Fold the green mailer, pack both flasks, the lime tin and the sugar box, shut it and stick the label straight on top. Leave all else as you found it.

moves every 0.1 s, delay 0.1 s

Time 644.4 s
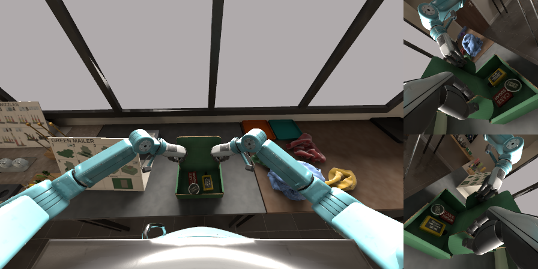C548 R517642329504598519402500519000t515537624i521550624m505552624e587600267 L470641328496598518403501477000t516460623i520448624m505447624e397592268 E500549

R499506489510500500500 L501505490510500500500t501484494i500510496m499505498
R500506489510500500500 L501505489510500500500
R500507489510500500500 L501506490510500500500
R500507490510499500500 L500506491510500500500
R500508491510499500500 L500507491510500500500i499509496m501503498
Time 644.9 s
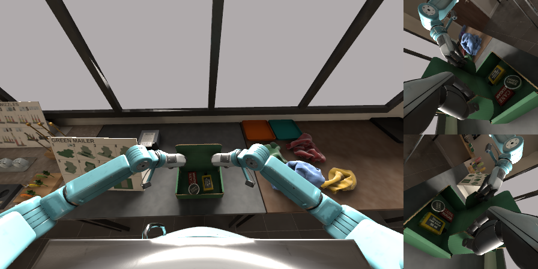C548 R517644325503593536402496519000t515537624i521550624m505551624e591603257 L470644324496593536403505477000t516461623i522448625m504447624e393595259 E500549

R499509491510500500500 L500507491510500501500
R500509491510500500500 L500508491509500501500
R501508491510500500500 L500509492509500500500
R500509492510500500500 L501509493510500500500
R500509492510500500500 L501510493510500500500
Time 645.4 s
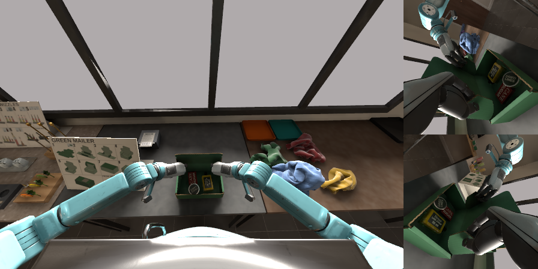C548 R517647321503585553402492517000t515537624i521550624m505551624e593606247 L470647319496585552403508479000t516460623i522448625m504447624e392598249 E500549

R500509492510500500500 L501511494510500500500
R500508493509500500500 L500511495509500501500
R500506495506500500500 L500508497506500501500
L500505499
Rt501516494m500497499
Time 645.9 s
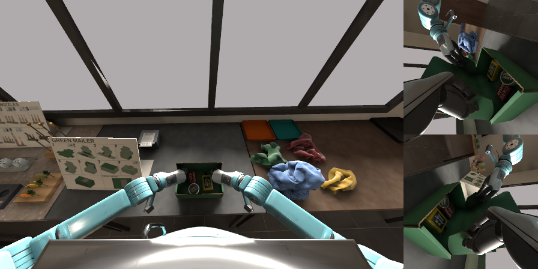C548 R517651317503577564402490516000t515537624i521550624m505551624e592608236 L470650317495577564403511480000t516461623i522448625m504447624e394602238 E500549

hold
L500503501500500500500
R500503499503499500500 L500505499503501500500
R501507497507499500500 L500509496506501501500
R501510495509499499500 L499511495508501501500
R501509495509499499500 L499510494509501501500
